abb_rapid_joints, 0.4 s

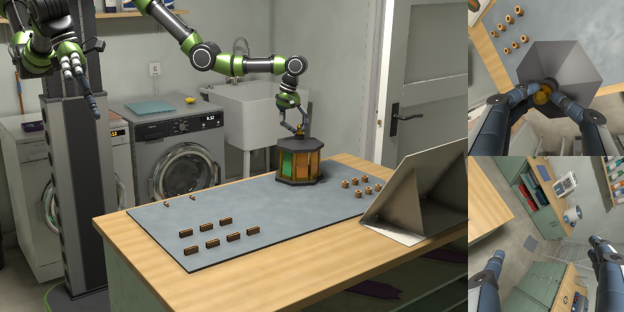R joints 2 51 74 15 -107 23, 846 -223 1348, 80 -4 -59, 53 -41 74, 126, tips 0 -75 146, 12 74 147, -12 74 147. L joints 42 40 52 7 -111 19, 546 638 1059, 18 29 -94, -48 -81 -34, 15, tips 0 15 145, 12 -17 147, -12 -16 147. Torso joints 841. Base. Camera 1947 -536 1573, -80 51 -32, 54 84 -2
T_ROB_R: MoveAbsJ [2.3,50.6,73.7,15.1,-107.4,23.0], vmax, fine, tool0;
T_ROB_R: g_MoveTo 126.1;
T_ROB_R: Set_thumb [0.0,-74.9,145.6];
T_ROB_R: Set_index [11.5,73.7,146.7];
T_ROB_R: Set_middle [-11.5,73.7,146.7];
T_ROB_L: MoveAbsJ [41.8,39.9,52.4,6.6,-111.5,18.5], vmax, fine, tool0;
T_ROB_L: g_MoveTo 15.1;
T_ROB_L: Set_thumb [0.0,15.3,145.0];
T_ROB_L: Set_index [11.5,-17.5,147.0];
T_ROB_L: Set_middle [-11.5,-16.2,146.5];
Set_torso [840.9];
Set_base [0.0,0.0,0.0];

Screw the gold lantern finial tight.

T_ROB_R: MoveAbsJ [2.3,50.6,73.6,15.0,-107.3,23.0], vmax, fine, tool0;
T_ROB_R: Set_index [11.5,73.6,146.8];
T_ROB_R: Set_middle [-11.5,73.6,146.8];
T_ROB_L: MoveAbsJ [43.0,40.8,50.8,-15.4,-105.3,-48.7], vmax, fine, tool0;
T_ROB_L: g_MoveTo 0.2;
T_ROB_L: Set_thumb [0.0,4.3,140.8];
T_ROB_L: Set_index [11.5,-6.0,142.8];
T_ROB_L: Set_middle [-11.5,-7.8,143.7];
Set_base [0.1,0.0,0.0];
